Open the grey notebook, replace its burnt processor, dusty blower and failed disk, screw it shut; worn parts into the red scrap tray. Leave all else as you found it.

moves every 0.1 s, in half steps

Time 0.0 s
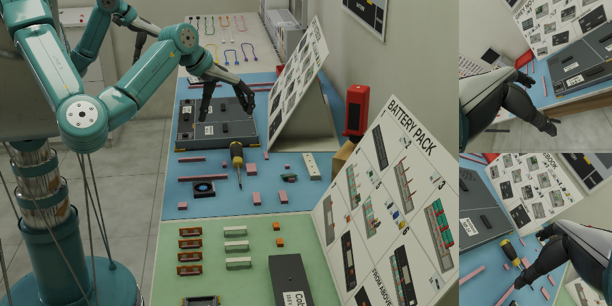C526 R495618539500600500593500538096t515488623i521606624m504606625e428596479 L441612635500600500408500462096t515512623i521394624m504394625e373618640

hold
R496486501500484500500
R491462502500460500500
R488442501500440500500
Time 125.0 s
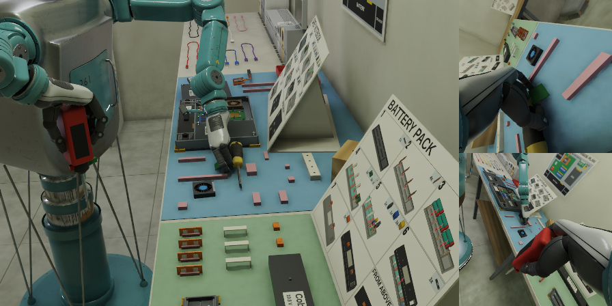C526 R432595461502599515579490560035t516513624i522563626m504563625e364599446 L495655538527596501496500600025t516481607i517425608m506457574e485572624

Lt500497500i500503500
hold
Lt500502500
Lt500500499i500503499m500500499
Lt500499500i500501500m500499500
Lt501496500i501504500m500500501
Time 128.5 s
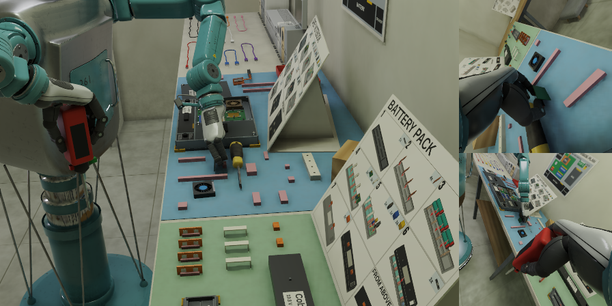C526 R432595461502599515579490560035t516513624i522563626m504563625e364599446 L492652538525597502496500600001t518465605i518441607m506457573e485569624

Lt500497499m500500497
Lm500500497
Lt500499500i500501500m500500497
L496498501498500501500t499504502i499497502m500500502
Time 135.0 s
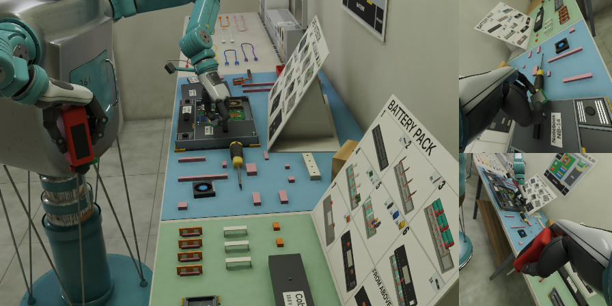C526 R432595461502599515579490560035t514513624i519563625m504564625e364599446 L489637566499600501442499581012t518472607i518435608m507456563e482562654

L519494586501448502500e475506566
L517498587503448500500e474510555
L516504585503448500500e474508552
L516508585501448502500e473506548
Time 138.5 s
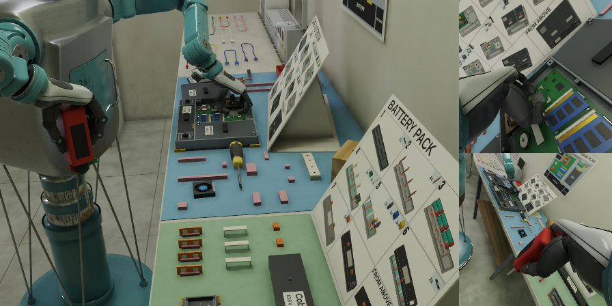C526 R432595461502599515579490560035t514513624i519563625m504564625e364599446 L500651614496600500400496499012t518473607i518435607m507456563e466572681

hold
hold
hold
L500500500
hold
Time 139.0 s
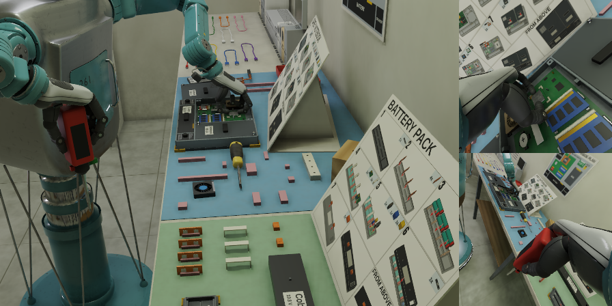C526 R432595461501599515579490560035t514513624i519563625m504564625e364599446 L500651614496600500400496499012t518472607i518435608m507456563e467572681

hold
hold
Lt499496499i500504499
L502502499t500499500i500501500
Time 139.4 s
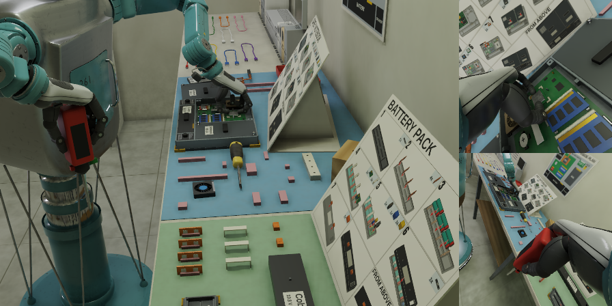C526 R432595461502599515579490560035t514513624i519563625m504564625e364599446 L500651614496600500400496499012t518472607i518435608m507456563e467572681

Lt500501500i500499500
Rt505544486 Lt500502500i500498500
L500502500
Lt500501500i500498500
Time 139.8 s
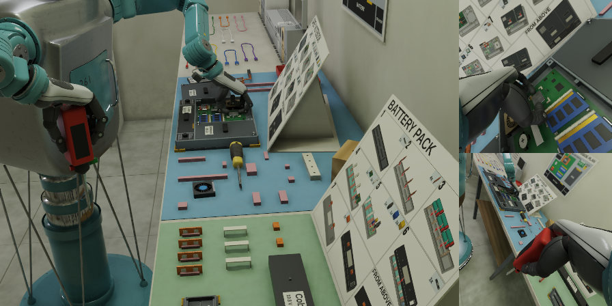C526 R432595461502599515579490560035t514513624i519563625m504563625e364599446 L500651614496600500400496499014t518474607i518434607m507456563e467572680

hold
hold
L501496502
L500486500i500499501
L500472500500500497500m500501503
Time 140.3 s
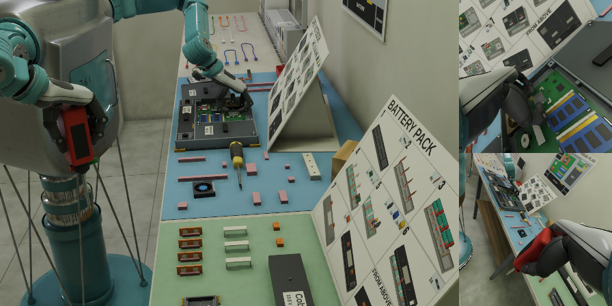C526 R432595461502599515579490560035t514513624i519563625m504563625e364599446 L500650614496600500400496499015t518474607i518432608m507456563e466572681

L498458501500500493500m500500506
L498456501500500493500t499500500m500500506
L500474500i499500500m500500506
Lm500500505
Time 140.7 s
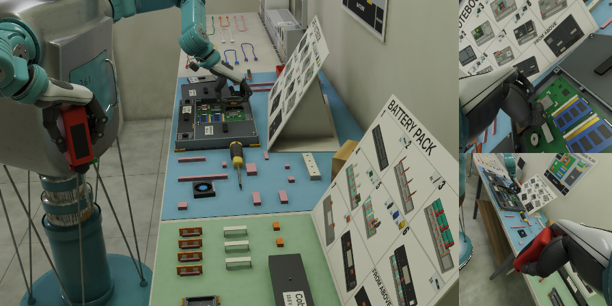C526 R432595461502599515579490560035t514513624i519563625m504563625e364599446 L500643614500600500400500499015t517474607i517432608m507457571e465570683

hold
L500500500m500500502
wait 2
Li500499501
Lt501504506i499494508m499500508
Lt501516515i500480516m498491529
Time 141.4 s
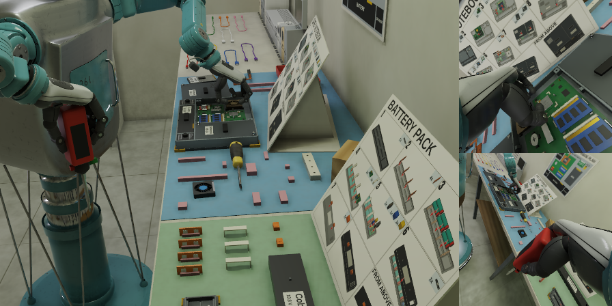C526 R432595461502599515579490560035t514513624i519563625m504563625e364599446 L500643614500600500400500499019t518477611i516427614m506457579e465570683

Lt499529516i501469514m498465546
Lt499531509i503474507m498440540
Li505487501m500455521
Lt499509499i504494499m500473503
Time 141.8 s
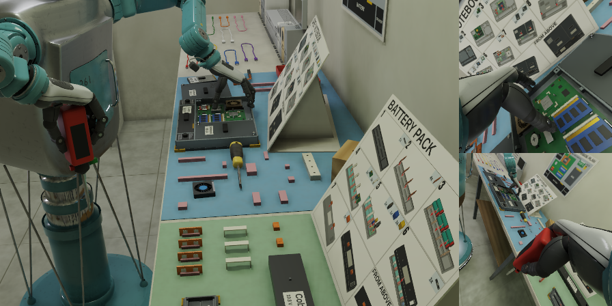C526 R432595461502599515579490560035t514513624i519563625m504563625e364599446 L500643614500600500400500499094t517509624i520397625m504403626e465570683

Lt498504499i502497499m500488499
hold
L500500500500502500500t499495501i500502501m500502500
L501498504500520500500t500488501i500506500m500510500
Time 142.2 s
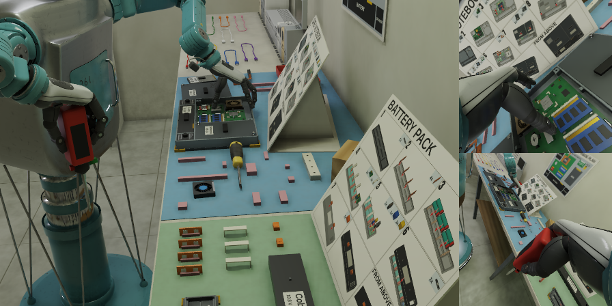C526 R432595461502599515579490560035t514513624i519563625m504563625e364599446 L500643614500600500400500501096t515508624i521397625m504397625e465570683

L502496509500546500500t500485501i500511500m500512500
L501494514500564500500t500488500i500511500m500512500e444490549
L498496517500572500500t500488500i500511500m500512500e442490546
L498494517500574500500t500494500i500511500m500511500e444500539
